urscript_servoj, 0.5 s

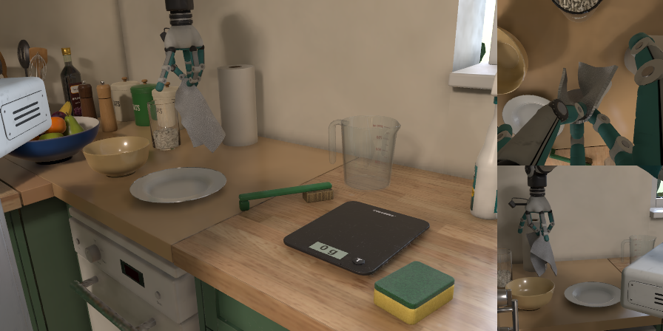R joints 20 58 54 0 68 86, 730 -239 210, 0 0 -100, -28 -96 0, 7, tips 0 1 143, 90 -29 145, 4 13 149, -14 13 140, -100 -33 140. Torso joints 863. Camera -507 -408 390, 95 1 -32, -1 -100 -5
servoj([0.3444, 1.0046, 0.9438, 0.0004, 1.1917, 1.5075])
rq_move(244)
set_thumb([0.000, 0.001, 0.143])
set_index([0.090, -0.029, 0.145])
set_middle([0.004, 0.013, 0.149])
set_ring([-0.014, 0.013, 0.140])
set_little([-0.100, -0.033, 0.140])
set_torso([0.863])

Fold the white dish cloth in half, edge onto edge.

servoj([0.4626, 1.0023, 1.0839, 0.0007, 1.0529, 1.3886])
rq_move(220)
set_thumb([0.000, 0.026, 0.120])
set_middle([-0.014, -0.020, 0.121])
set_ring([-0.004, 0.005, 0.133])
set_little([-0.100, -0.032, 0.140])
